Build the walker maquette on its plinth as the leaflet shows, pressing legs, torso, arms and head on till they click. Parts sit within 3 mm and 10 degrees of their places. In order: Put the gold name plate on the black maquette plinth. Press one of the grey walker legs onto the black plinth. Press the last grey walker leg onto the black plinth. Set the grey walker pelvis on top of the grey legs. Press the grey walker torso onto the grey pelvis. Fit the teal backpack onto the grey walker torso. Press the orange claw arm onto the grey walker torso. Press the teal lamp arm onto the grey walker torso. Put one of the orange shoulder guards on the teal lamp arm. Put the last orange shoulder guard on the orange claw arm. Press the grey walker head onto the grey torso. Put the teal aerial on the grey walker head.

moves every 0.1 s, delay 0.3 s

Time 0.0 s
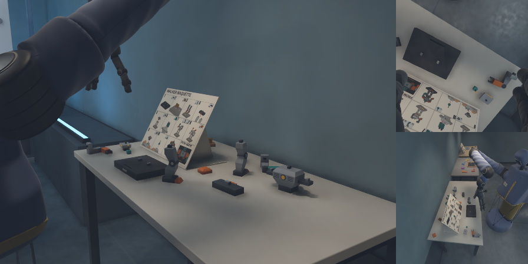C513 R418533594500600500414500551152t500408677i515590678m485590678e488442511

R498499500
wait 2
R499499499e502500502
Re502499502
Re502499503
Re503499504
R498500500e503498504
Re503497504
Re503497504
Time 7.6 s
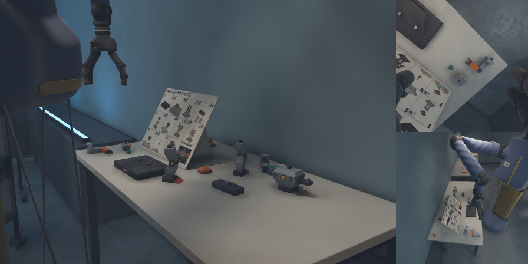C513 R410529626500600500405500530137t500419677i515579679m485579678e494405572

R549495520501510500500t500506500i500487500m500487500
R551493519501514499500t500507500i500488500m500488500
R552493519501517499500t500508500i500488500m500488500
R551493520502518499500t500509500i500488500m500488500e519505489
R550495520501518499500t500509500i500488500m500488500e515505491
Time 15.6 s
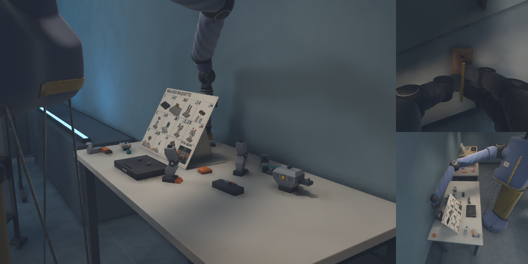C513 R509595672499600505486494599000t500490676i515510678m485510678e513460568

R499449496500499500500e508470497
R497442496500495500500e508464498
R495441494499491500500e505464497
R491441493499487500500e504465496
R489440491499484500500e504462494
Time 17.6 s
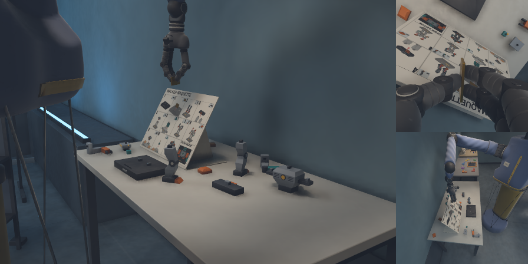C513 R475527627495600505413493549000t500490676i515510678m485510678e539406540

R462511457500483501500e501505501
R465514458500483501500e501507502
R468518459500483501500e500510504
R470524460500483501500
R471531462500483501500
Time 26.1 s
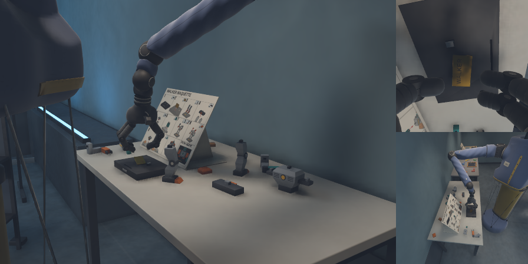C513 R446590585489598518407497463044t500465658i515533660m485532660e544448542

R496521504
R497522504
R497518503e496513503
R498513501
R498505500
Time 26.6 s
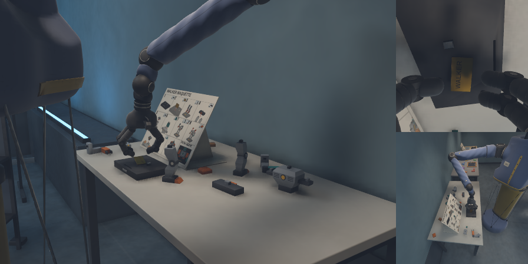C513 R445596586489598518408497462046t500465658i515533660m485533660e542453543

hold
R499499500
hold
hold
hold
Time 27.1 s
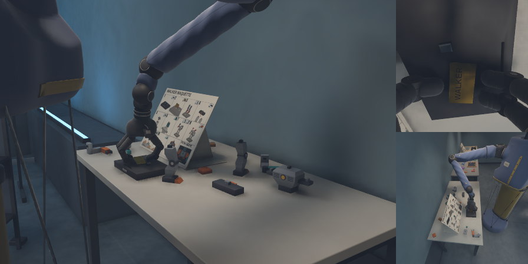C513 R445602587489598518408497462046t500465658i515533660m485533660e541457545

Rt500504500i500495500m500495500
hold
Rt500503500i500495500m500495500
Rt500505500i500495500m500495500
Ri500495500m500495500
Rt500504500i500495500m500495500
Rt500503500i500495500m500495500
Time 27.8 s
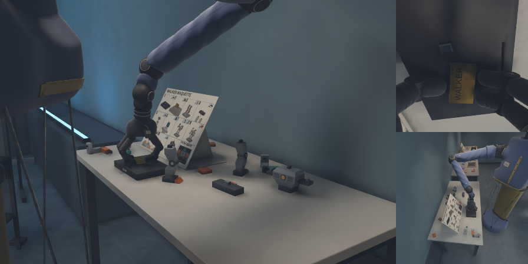C513 R445602587489598518408497462038t500468658i515529660m485529660e541457545

Rt500498500i500499500m500499500
Rt500500499
Rt500502499i500499499m500499499
hold
Rt500504499i500497499m500497499
hold
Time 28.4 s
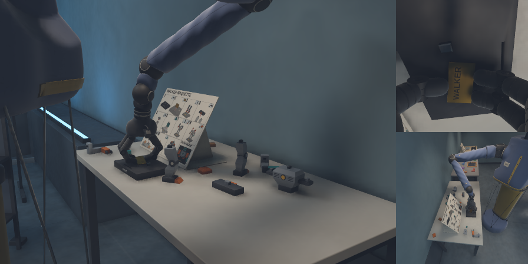C513 R445602587489598518408497462029t500472658i515524660m485524660e541457545

R499498499m500497499
R499497499
R499494499
R499492499i500497500
R499491499m500497500
R499490500t500503499
R500490500i500497499
R500491500m500497499
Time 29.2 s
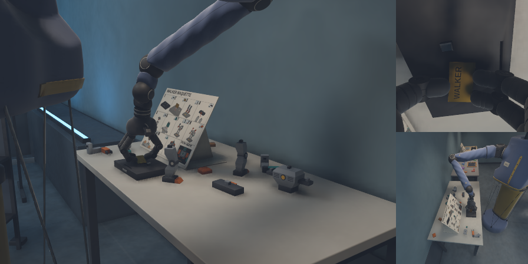C513 R445601587489598518408497462027t500473658i515523660m485522660e541456544

R499494499
hold
hold
hold
R499497498500504500500
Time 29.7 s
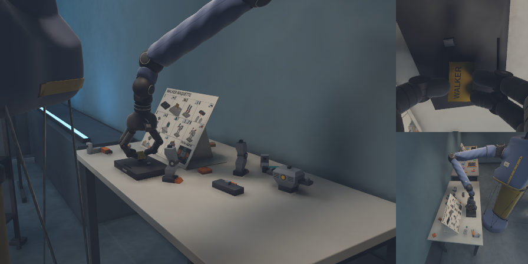C513 R445597587489598518408497462026t500473658i515522660m485522660e542453544

R499495497499508500500
R499495494498513501500e500500499
R499495492497516502500e502499498
R499496490497518502500
R500498490497518502500
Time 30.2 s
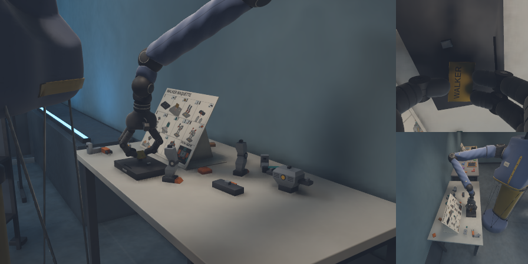C513 R445596586490598518405496470026t500473658i515522660m485522660e542453544

R500499490497518502500
R499499490497518502500
R499499489497518502500
R499500490497518501500e503504498
R500500490497519501500e501502499
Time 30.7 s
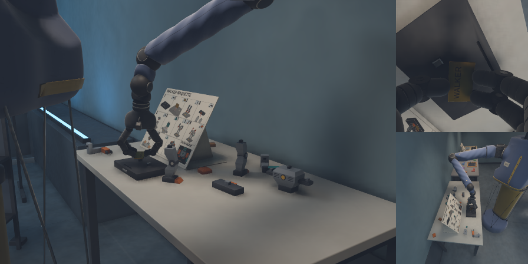C513 R446595581491598516400491503026t500473658i515522660m485522660e543455542

R500500491497519501500
R500500490498518501500
R500501489498518501500
R500500489498518501500
R500500490498518501500e504504496
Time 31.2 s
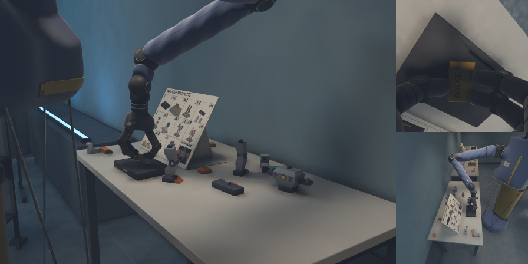C513 R446595576494599513408489538026t500473658i515522660m485522660e544457542

R500500490497518501500e503503497
R500500490497518501500e503505496
R500500490498518501500e503503496
R500500490498519501500
R500500490498519501500
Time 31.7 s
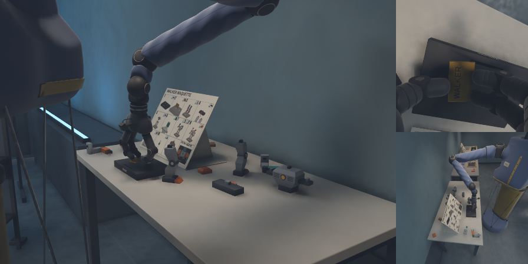C513 R447596571495599511426489567026t500473658i515522660m485522660e544460540

R500501489498518500500
R500500490498518500500
R500501490498518500500
R500502490499518500500e503506496
R500503489499519500500e503504497
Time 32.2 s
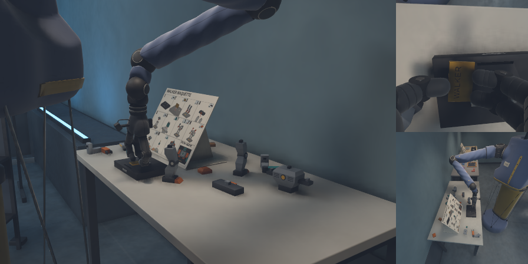C513 R448597565497600509454491588026t500473658i515522660m485522660e545463539

R500503490498518500500
R499504492498517500500t500503500i500496498m500496498
R499504494499514500500
R499504496500511500500
R500502497500508500500
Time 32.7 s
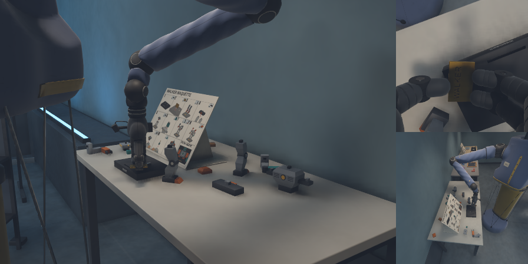C513 R448599560499600506486494599026t500473658i515522660m485522660e545465539

R499501498499505500500
hold
hold
Rt500505498m500497499
hold
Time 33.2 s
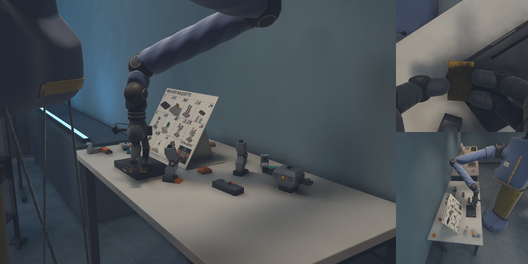C513 R448601559500600505503495600026t500473660i515521660m485521660e545468538

R499499500t500506497i500496498m500496499
R499500501t500511495i500492497m500492497
R499502501499500500500t500517491i500488494m500488494
R499503501498500499500t500518490i500487493m500486493
R499502500497500499500t500514492i500490495m500490495
R499501500t500505498i500496499m500496499
Rt500499500i500501500m500501500
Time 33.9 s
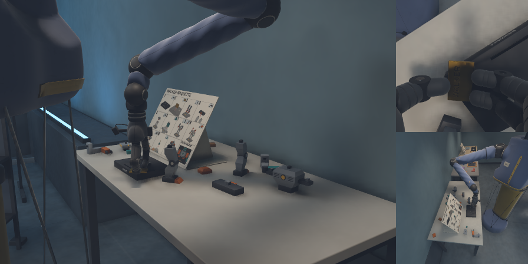C513 R449602559500600504502496600026t500473660i515521660m485521660e544469538

Rt500497500i500502500m500502500
Rt500496500i500504500m500504500
Rt500494500i500505500m500505500
Rt500490500i500511500m500511500
Ri500509500
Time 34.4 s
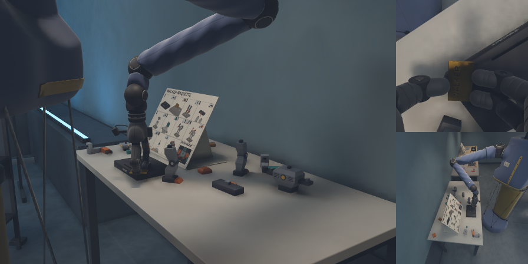C513 R449603559500600502502498600028t500472660i515522660m485522660e543469540

Rt500492500
Rt500499499
Rt500502499
Rt500504500
Rt500503500
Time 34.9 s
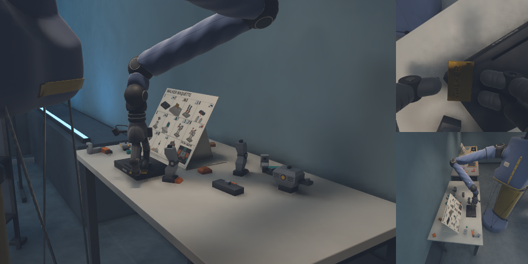C513 R449603559500600502502498600049t500461659i515533660m485533660e543469540

hold
hold
R498488499e503491499
R498477499e504483500
R499468500e506479498
R499467499e506477498
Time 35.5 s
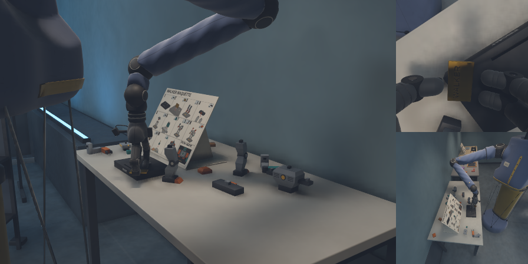C513 R449603559500600502502498600046t500465659i515533660m485534660e543469540

R499477500
R499491500
hold
R499499500
hold
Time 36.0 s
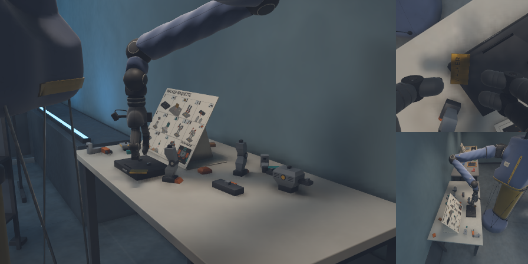C513 R449589560500600502502498600046t500465659i515533660m485534660e544459540

hold
B498502501
B492509504
B483518508
B474526512
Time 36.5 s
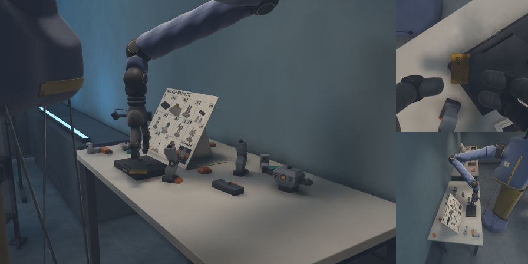C513 R449589560500600502502498600046t500465659i515533660m485534660e544459540

B466534516
B460539519
B456543520
B455545521
B455544521
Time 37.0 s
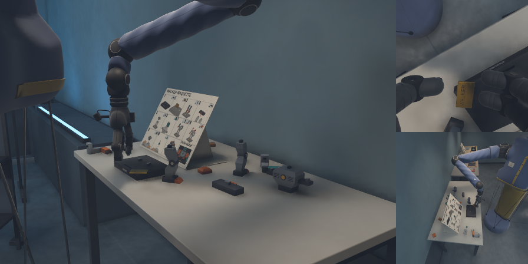C513 R431589555500600502499498600046t500465659i515533660m485534660e527459540

B458542520
B464537517
B470530514
B478522510
B487513506
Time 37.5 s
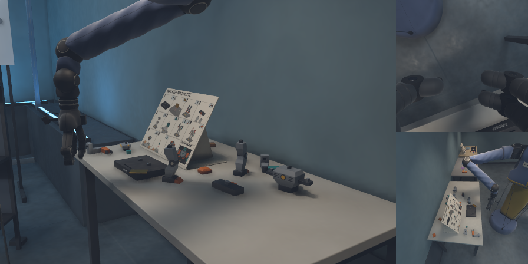C513 R394589543500600502491498600046t500465659i515533660m485534660e492459535

hold
hold
hold
hold
hold
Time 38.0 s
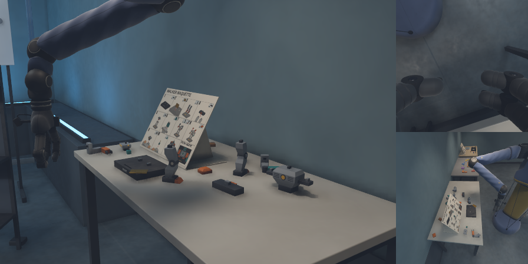C513 R379589537500600502488498599046t500465659i515533660m485534660e477459531

R498498498t500499502i500502502m500501502
Rt500488511i500513511m500512511
Rt500468519i500533518m500533518
Rt500452516i500548516m500548516
Rt500459508i500543507m500543507
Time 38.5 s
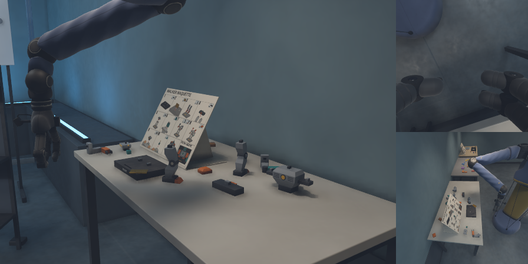C513 R379589537500600502488498599047t500465659i515534661m485534661e476459532

hold
Rt500488498i500510499m500511499
hold
Ri500501500m500501500
R501497500501499500500t500510500i500492500m500491500
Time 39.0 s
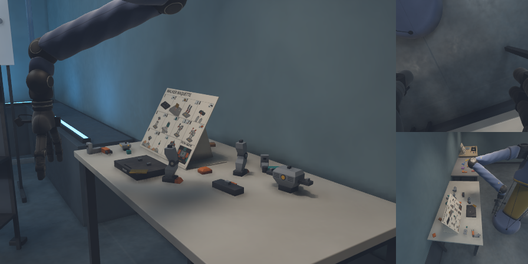C513 R379590537500600502488498599151t500414678i515587679m485587679e477459532

R505494502504495500500t500512500i500488500m500487500
R512493505507491499500t500511499
R519494508509488498500t500508499i500490499m500490499
R524496511511487498500t500507499i500490499m500490499
R525498512512486498500t500506500i500489500m500489500
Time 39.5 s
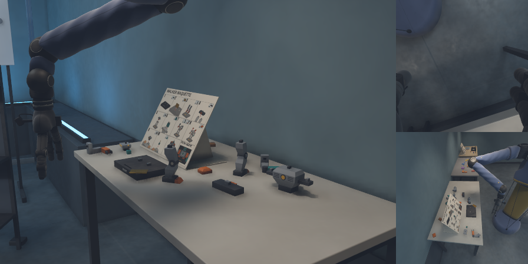C513 R381589538500600504485496599143t500417677i515583679m485583679e478458530

R525499511512486497500t500506500i500488500m500488500e528499467
R527500511512486496500t500507500i500488500m500488500
R527500510512486495500t500507500i500488500m500488500
R528500507512486495500t500508500i500488500m500488500
R527500506512486495500t500508500i500489500m500489500
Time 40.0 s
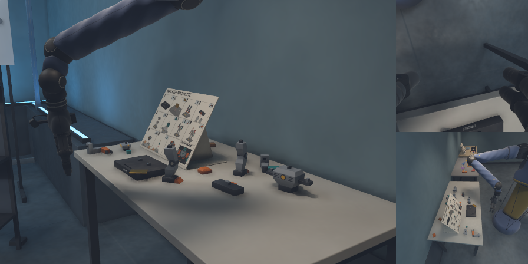C513 R393587544500597523461479590117t500428677i515567678m485567678e491457518

R527500505512486494500t500509500i500495500m500495500
R526500504512487494500t500509500i500496500m500496500e530507439
R524500503511488494500t500509500i500498500
R524500502511489494500t500498500
R525500501511489493500t500506500i500492499m500492499
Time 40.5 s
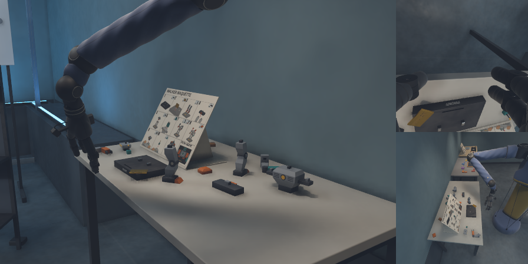C513 R408588550501590543437467570089t500439677i515551678m485551678e507460494

R526499501512489493500t500504500i500499500m500499500
R526499500512489493500t500509500i500495500m500495500
R527500498512489492500t500502500i500503500m500503500e510505454
R528501497512490491500i500502500
R528500497513490490500t500499500m500503500
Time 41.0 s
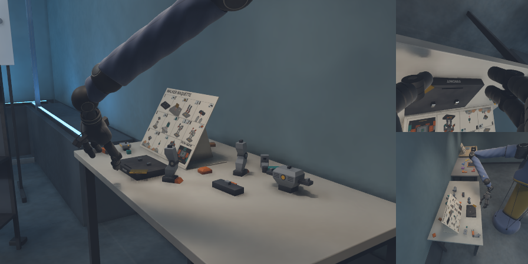C513 R422588552502581559420466549075t500448677i515546678m485545678e518464466

R528501496513490490500
R527502496513490490500
R525504496512491490500
R521506496511493491500e500511485
R515506498508496493500e499513488
